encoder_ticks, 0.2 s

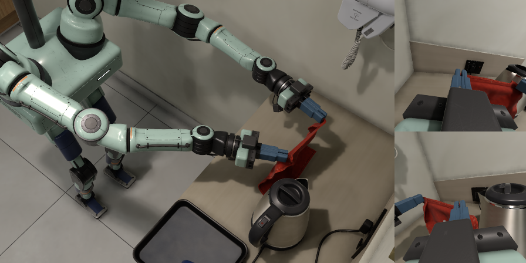R joints 2 103 82 40 -35 -16 -75, 733 146 933, 90 44 -2, 44 -90 -1, 3. L joints 44 92 91 51 -18 3 -93, 748 320 938, 99 -17 -3, -17 -99 1, 3. Torso joints 339. Camera 932 -487 2010, -33 43 -84, 78 62 0
2069,3220,2982,2500,1654,1865,1198,3,2554,3090,3084,2632,1838,2085,984,3,339

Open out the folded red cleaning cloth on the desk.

2169,3255,2921,2680,1688,1739,1150,0,2676,3103,3025,2790,1838,2046,993,2,339
